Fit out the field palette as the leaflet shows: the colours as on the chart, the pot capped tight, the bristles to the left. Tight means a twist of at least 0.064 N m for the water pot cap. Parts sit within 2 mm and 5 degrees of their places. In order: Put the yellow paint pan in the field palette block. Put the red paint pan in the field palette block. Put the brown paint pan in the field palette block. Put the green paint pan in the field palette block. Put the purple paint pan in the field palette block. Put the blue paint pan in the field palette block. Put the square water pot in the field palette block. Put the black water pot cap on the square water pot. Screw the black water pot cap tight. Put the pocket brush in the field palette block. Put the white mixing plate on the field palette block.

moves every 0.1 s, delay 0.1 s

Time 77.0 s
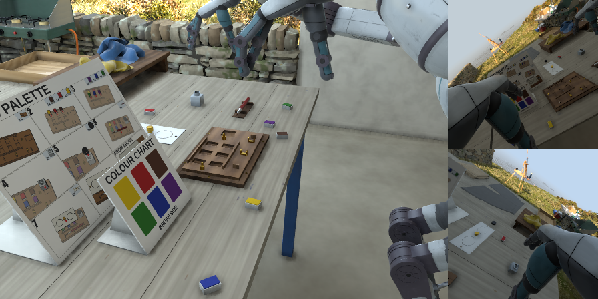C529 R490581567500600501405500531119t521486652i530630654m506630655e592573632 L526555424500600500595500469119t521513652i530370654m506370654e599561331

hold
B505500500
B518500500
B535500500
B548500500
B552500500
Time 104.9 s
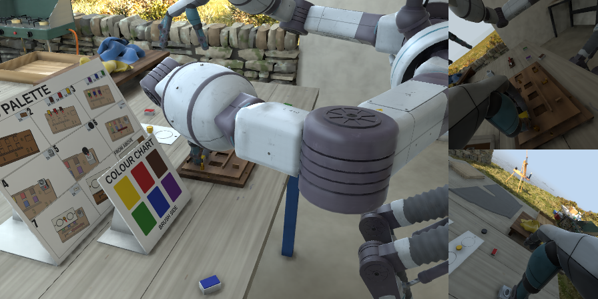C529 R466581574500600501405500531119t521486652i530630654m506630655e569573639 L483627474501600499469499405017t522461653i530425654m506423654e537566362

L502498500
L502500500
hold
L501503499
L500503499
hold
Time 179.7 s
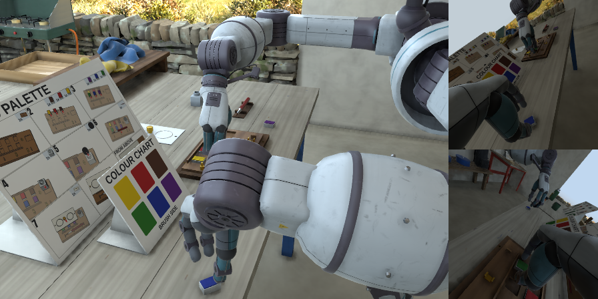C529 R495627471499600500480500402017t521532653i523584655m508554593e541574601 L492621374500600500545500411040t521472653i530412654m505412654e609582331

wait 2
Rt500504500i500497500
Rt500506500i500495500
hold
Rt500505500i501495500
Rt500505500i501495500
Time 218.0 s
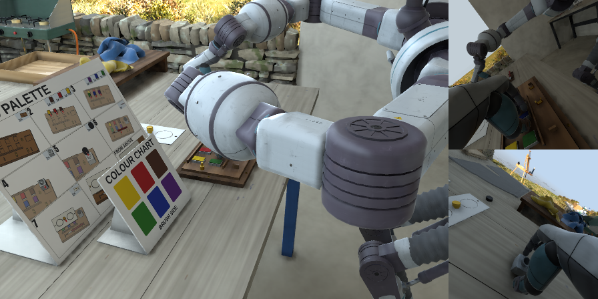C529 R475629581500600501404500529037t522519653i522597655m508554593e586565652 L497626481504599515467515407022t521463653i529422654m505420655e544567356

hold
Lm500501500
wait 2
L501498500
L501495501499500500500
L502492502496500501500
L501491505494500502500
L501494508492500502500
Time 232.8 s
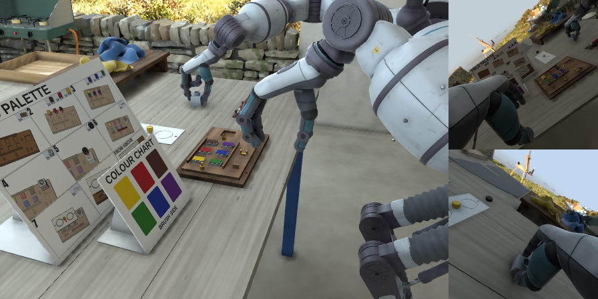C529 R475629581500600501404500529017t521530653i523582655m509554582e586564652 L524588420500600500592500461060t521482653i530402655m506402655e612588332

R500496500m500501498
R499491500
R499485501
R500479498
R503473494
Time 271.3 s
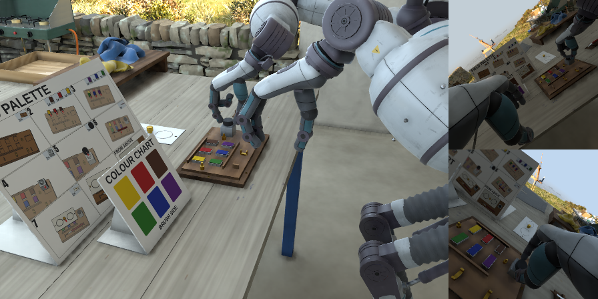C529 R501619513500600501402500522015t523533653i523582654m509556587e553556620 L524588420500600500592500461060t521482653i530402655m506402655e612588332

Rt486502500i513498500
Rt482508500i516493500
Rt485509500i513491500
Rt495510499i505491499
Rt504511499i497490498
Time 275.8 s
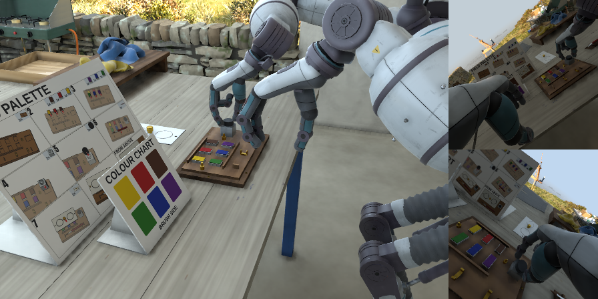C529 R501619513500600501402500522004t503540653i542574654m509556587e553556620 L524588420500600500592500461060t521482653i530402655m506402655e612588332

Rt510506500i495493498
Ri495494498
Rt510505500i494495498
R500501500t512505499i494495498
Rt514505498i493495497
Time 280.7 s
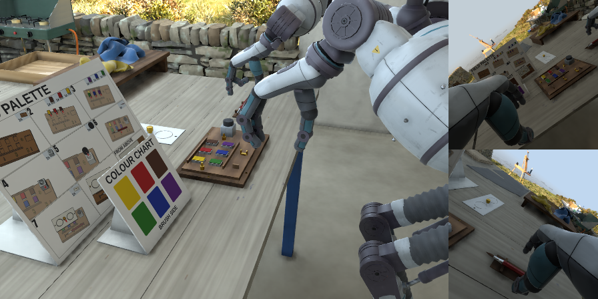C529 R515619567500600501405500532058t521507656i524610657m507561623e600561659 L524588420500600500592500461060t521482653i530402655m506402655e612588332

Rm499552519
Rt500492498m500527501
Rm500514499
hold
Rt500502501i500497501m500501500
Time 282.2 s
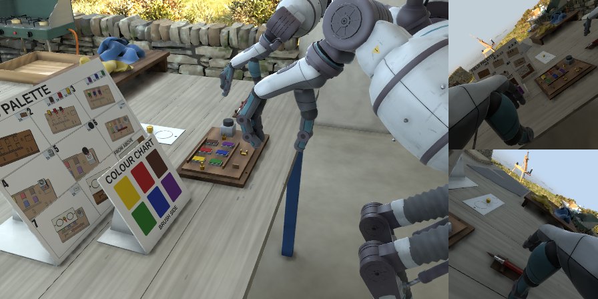C529 R515620567500600501405500532107t522493653i530619657m506622654e599562659 L524588420500600500592500461060t521482653i530402655m506402655e612588332

R501504500t500505500m500495500
R500504500t500506499i500499497m500495500
R499504500t499506499i500500499m500495500
R500504500t499502499i500496500m500495500
R500503500t500504500i500494500m500495500
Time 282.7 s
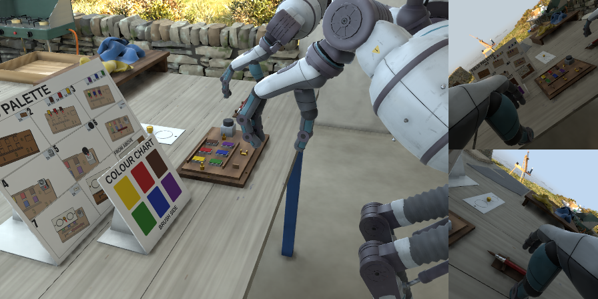C529 R515622567500600501405500532092t521502653i530616654m506615654e599563659 L524588420500600500592500461060t521482653i530402655m506402655e612588332

R500503500t500504500i500494500m500495500
R500503500t500505500i500494500m500495500
R500503501t500505500i500494500m500495500
R500503500t500504500i500494500m500495500
R500503500t500505500i500495500m500495500
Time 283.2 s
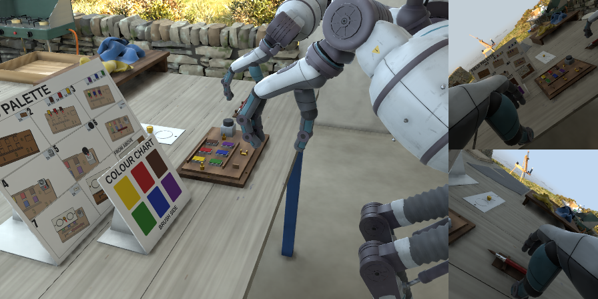C529 R515624567500600501405500532077t521508653i530605654m506607654e599564659 L524588420500600500592500461060t521482653i530402655m506402655e612588332

R501503500t500504500i500495500m500495500
R500503500t500505500i500495500m500495500
R500504500500501500500t500504500i500495500m500495500
R499504500t500505500i500495500m500495500
R499504501t500507500i500495500m500495500
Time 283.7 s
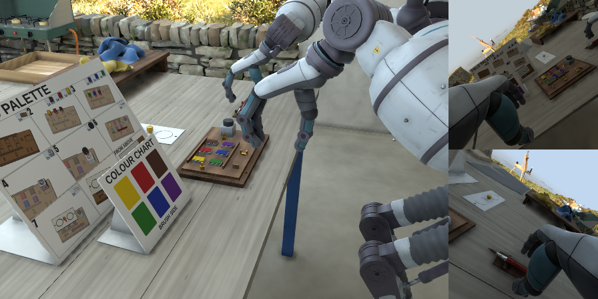C529 R515626567500600501406500533063t521515653i530598654m506599654e599565659 L524588420500600500592500461060t521482653i530402655m506402655e612588332

R499504500t500505500i500495500m500495500
R500504500t500506500i500495500m500495500
R500503500i500495500m500495500
R500503500t500507500i500495500m500495500
R501503500t500504500i500496500m500495500
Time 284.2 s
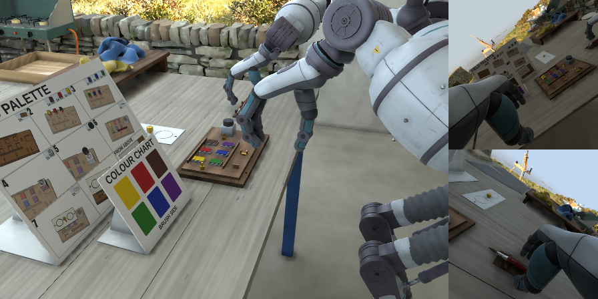C529 R515627567500600501406500533047t522523653i529590654m506591654e599566659 L524588420500600500592500461060t521482653i530402655m506402655e612588332

R501503500t500506500i500496500m500495500
R500503501i500496500m500495500e500498499
R499503501t500504500i500496500m500495500
R499502500t500504500i500496500m500496500
R500502500t500504500
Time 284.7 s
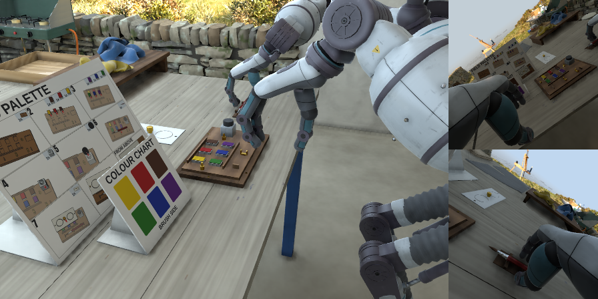C529 R515629567500600501406500533033t522530653i529583654m506583654e599566659 L524588420500600500592500461060t521482653i530402655m506402655e612588332

R500501500t500501500i501500500
Rt500505499i500497500m500498500
Rt500502500i500499500m499500500
Rt500503500i500499500m500499500
Rt499500500i500501500m500501500
hold
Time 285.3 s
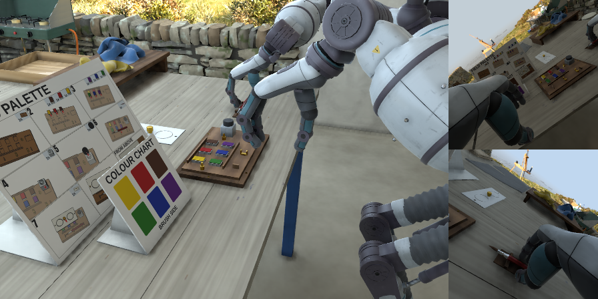C529 R515629567500600501406500533025t522535653i530580654m506581654e599566659 L524588420500600500592500461060t521482653i530402655m506402655e612588332

Rt500502500i500497500m500497500
Rt500504500i500495500m500495500
Rt500504500m500495500
Rt500504500i500495500m500495500
Rt500504500i500495500m500495500
Ri500495500m500495500
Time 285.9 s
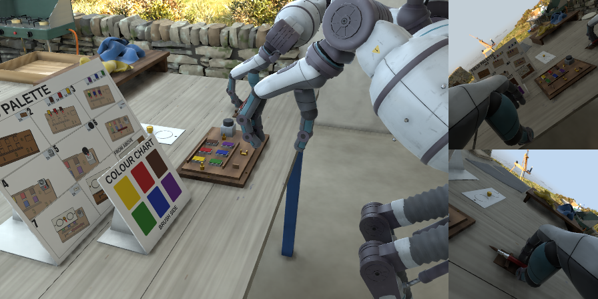C529 R515629567500600501406500533016t522539653i530575655m506575655e599566659 L524588420500600500592500461060t521482653i530402655m506402655e612588332

Rt500504500i500495500m500495500
Rt500499500i500499500m500495500
Rt500504499i500497499m500499499
Rt501510497i500495498m500499498
Rt501516495i500492497m500498498
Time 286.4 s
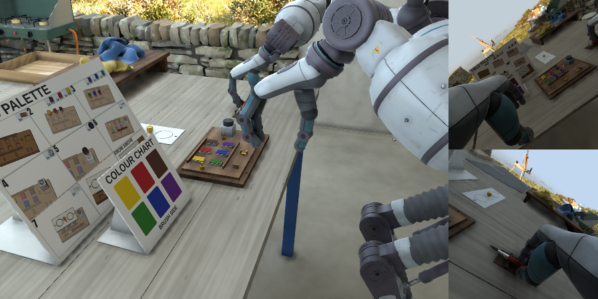C529 R515629567500600501406500533009t522540653i530571655m506570655e599566659 L524588420500600500592500461060t521482653i530402655m506402655e612588332

Rt501514496
Ri500491497m500495498
hold
hold
R500498499t501513496
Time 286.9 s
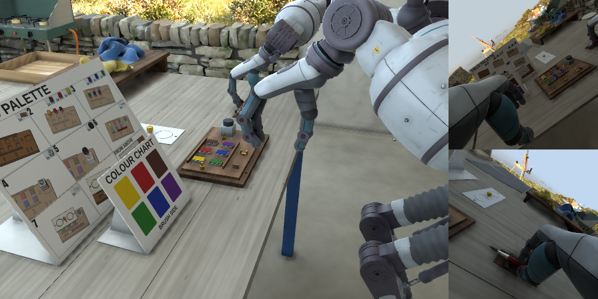C529 R515629567500600501406500533007t522543653i530570654m506571654e599566659 L524588420500600500592500461060t521482653i530402655m506402655e612588332

R501495499
R501490499
R500485499
R500477500
R500471499e500484498
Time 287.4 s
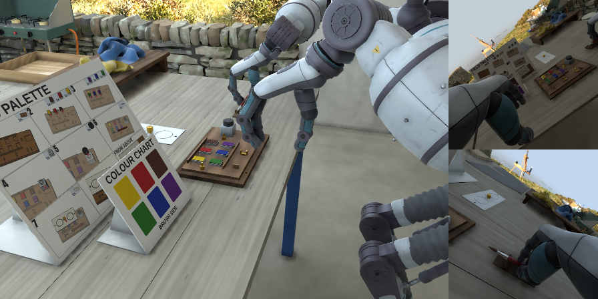C529 R515626567500600501406500533007t521543653i530569654m506570654e599565659 L524588420500600500592500461060t521482653i530402655m506402655e612588332

R500468493e496481497
R499470484e487480492
R499480473e475486485
R499490464e467490481
R500499460e463494478
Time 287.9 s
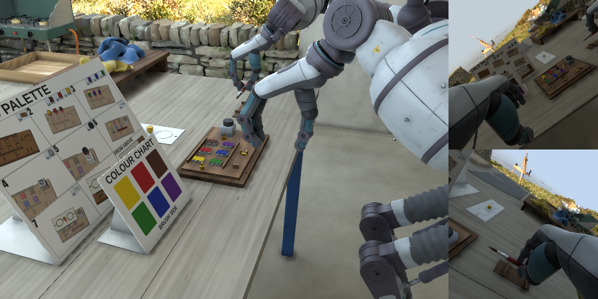C529 R515612561500600501406499533007t521543653i530569654m506570654e594557656 L524588420500600500592500461060t521482653i530402655m506402655e612588332

R499500459e462494475
R499501459e463494474
R498501459e463495471
R498501460e465497471
R497500461e467495470
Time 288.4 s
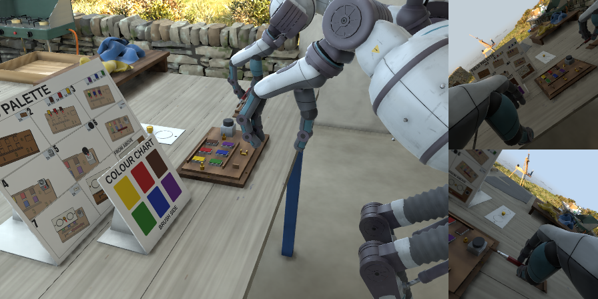C529 R514612541500600501406500533007t521543653i530569654m506570654e575554643 L524588420500600500592500461060t521482653i530402655m506402655e612588332

R498500462e469496469
R499501462e470496467
R500500461e472495468
R501500461e473495466
R501500461e474498465
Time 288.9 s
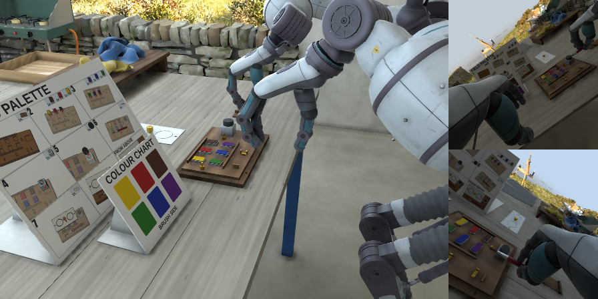C529 R513612522500600501406500533007t521543653i530569654m506570654e559551627 L524588420500600500592500461060t521482653i530402655m506402655e612588332

R501501460499499500500e476498464
R500500461
R500501462
R499503462
R499507463e482500462
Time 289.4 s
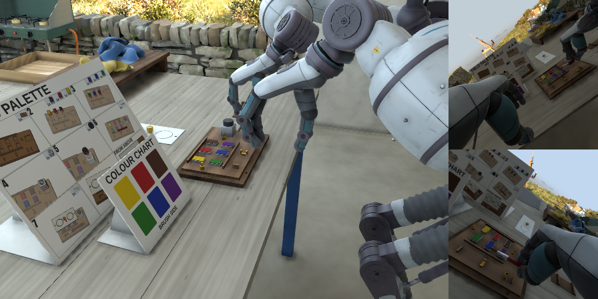C529 R514612502500600501405500532007t521543653i530569654m506570654e547550609 L524588420500600500592500461060t521482653i530402655m506402655e612588332

R499513470e485504469 Le501500500
R500518479
R501522490
R500517496t502514496
R501514500
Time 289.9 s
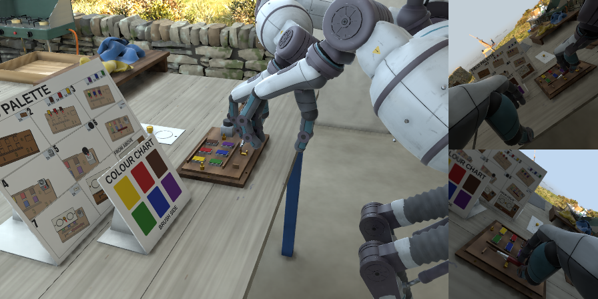C529 R513619488500600501405500532006t521543653i530569654m506570654e540554595 L524588419500600500592500461060t521482653i530402655m506402655e612588332

R501509500
R500504500
hold
hold
hold
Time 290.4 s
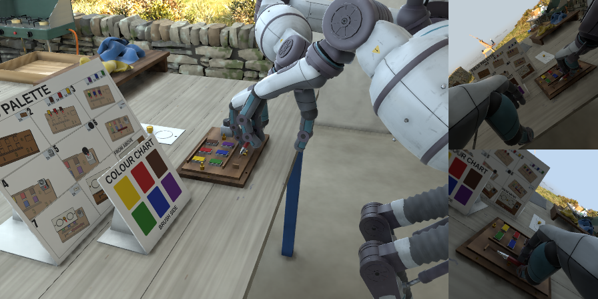C529 R513623488500600500405500532006t522543653i530570654m506570654e540557595 L524588420500600500592500461060t521482653i530402655m506402655e612588332

R500500500500501500500
R501501500
R500502500500502500500
R500502500
R500502500501502500500
hold
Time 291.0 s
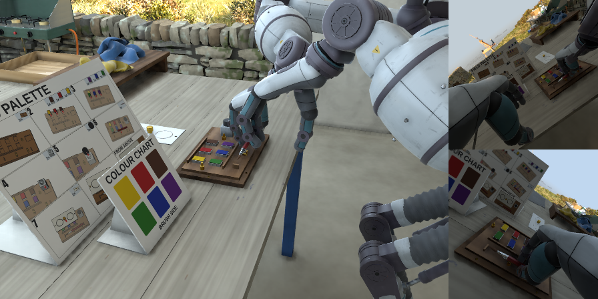C529 R513624488500600500406500534006t522543653i530570654m506570654e539557594 L524588420500600500592500461060t521482653i530402655m506402655e612588332

R500501500500501500500
hold
hold
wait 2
R499500499
R498501499
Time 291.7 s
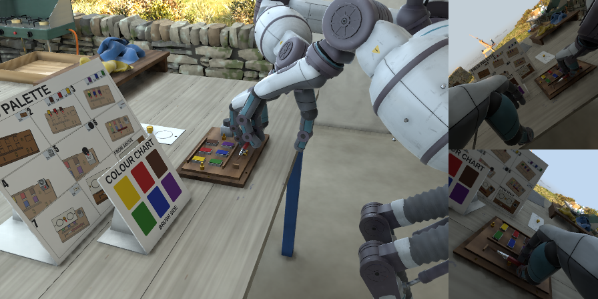C529 R514624489500600501407500536006t522543653i530570654m506570654e539558594 L524588420500600500592500461060t521482653i530402655m506402655e612588332

R499501499
R500501500
R500501500e500498498
R500502500e500498498
Re500498499
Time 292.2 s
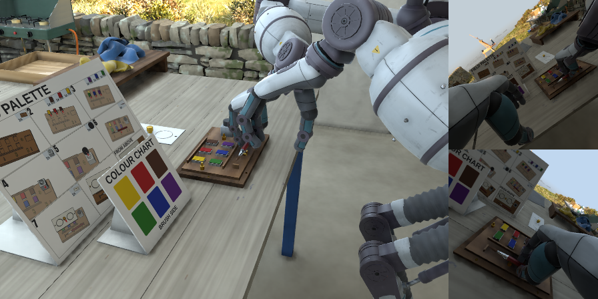C529 R513625488500600501407500536006t522543653i530570654m506570654e539558593 L524588420500600500592500461060t521482653i530402655m506402655e612588332

R500501500
hold
R499501500
R500501500
Ri499491497
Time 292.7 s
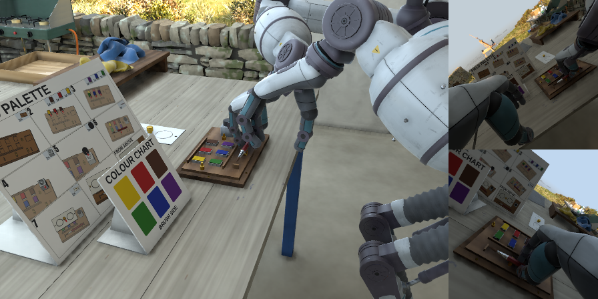C529 R513625488500600501407500535006t522543653i530570654m506570654e539557593 L524588420500600500592500461060t521482653i530402655m506402655e612588332

hold
hold
R500501500
hold
R500502500
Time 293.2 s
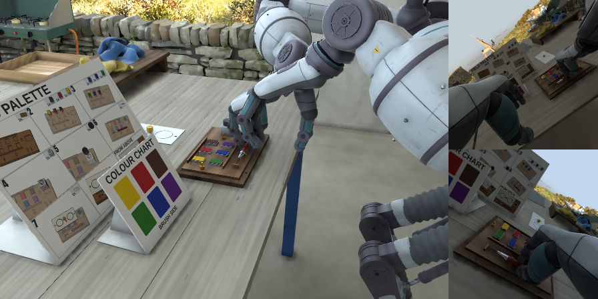C529 R513626488500600501406500535006t522543653i530570655m506570654e539557593 L524588420500600500592500461060t521482653i530402655m506402655e612588332

hold
hold
R500501499
R501502500
R501502500
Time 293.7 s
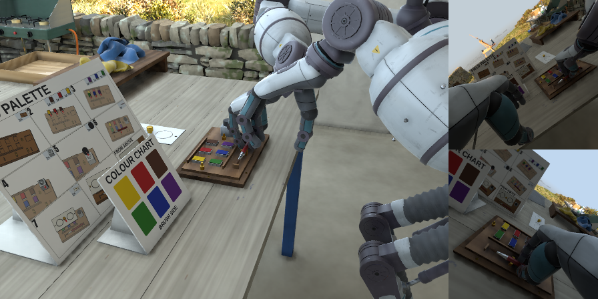C529 R513626488500600501406500535006t522544653i530570655m506570654e539558593 L524588420500600500592500461060t521482653i530402655m506402655e612588332

R500500500
hold
hold
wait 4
R501500500
hold
